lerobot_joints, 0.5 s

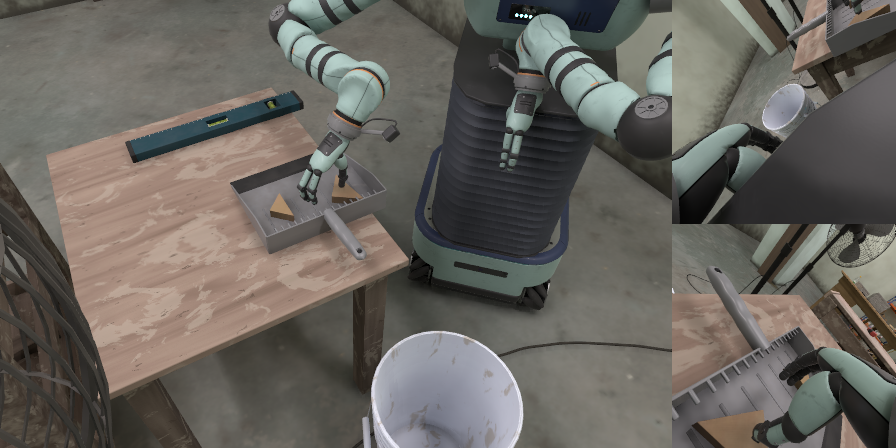R joints 20 63 -16 135 53 -113 121, 467 -334 592, 0 0 -100, 82 -57 0, 57, tips 13 5 105, 18 73 105, 4 76 105. L joints 98 8 -99 136 150 163 -106, 277 -20 614, -9 0 -100, -100 0 9, 81, tips 13 10 103, 18 -89 104, 3 -90 105. Torso joints 44. Camera 1125 -92 1262, -64 -22 -74, -30 95 -3
{"right_j1.pos": 20.1, "right_j2.pos": 63.1, "right_j3.pos": -16.1, "right_j4.pos": 135.3, "right_j5.pos": 53.5, "right_j6.pos": -112.6, "right_j7.pos": 121.1, "right_grip.pos": 70, "right_thumb_x.pos": 12.8, "right_thumb_y.pos": 5.2, "right_thumb_z.pos": 104.6, "right_index_x.pos": 17.7, "right_index_y.pos": 72.7, "right_index_z.pos": 105.0, "right_middle_x.pos": 3.5, "right_middle_y.pos": 76.4, "right_middle_z.pos": 105.2, "left_j1.pos": 98.4, "left_j2.pos": 8.1, "left_j3.pos": -99.3, "left_j4.pos": 136.0, "left_j5.pos": 150.0, "left_j6.pos": 163.3, "left_j7.pos": -105.8, "left_grip.pos": 100, "left_thumb_x.pos": 12.7, "left_thumb_y.pos": 10.3, "left_thumb_z.pos": 103.3, "left_index_x.pos": 17.8, "left_index_y.pos": -89.0, "left_index_z.pos": 104.3, "left_middle_x.pos": 3.4, "left_middle_y.pos": -89.5, "left_middle_z.pos": 105.2, "t1.pos": 43.6}

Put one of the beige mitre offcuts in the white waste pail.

{"right_j1.pos": 18.5, "right_j2.pos": 59.9, "right_j3.pos": -18.6, "right_j4.pos": 140.1, "right_j5.pos": 52.4, "right_j6.pos": -119.3, "right_j7.pos": 125.9, "right_grip.pos": 72, "right_thumb_x.pos": 12.8, "right_thumb_y.pos": 3.8, "right_thumb_z.pos": 104.6, "right_index_x.pos": 17.7, "right_index_y.pos": 74.4, "right_index_z.pos": 105.0, "right_middle_x.pos": 3.5, "right_middle_y.pos": 75.0, "right_middle_z.pos": 105.2, "left_j1.pos": 98.4, "left_j2.pos": 8.1, "left_j3.pos": -99.3, "left_j4.pos": 136.0, "left_j5.pos": 150.0, "left_j6.pos": 163.2, "left_j7.pos": -105.9, "left_grip.pos": 100, "left_thumb_x.pos": 12.7, "left_thumb_y.pos": 10.3, "left_thumb_z.pos": 103.3, "left_index_x.pos": 17.8, "left_index_y.pos": -89.0, "left_index_z.pos": 104.3, "left_middle_x.pos": 3.4, "left_middle_y.pos": -89.5, "left_middle_z.pos": 105.2, "t1.pos": 43.6}
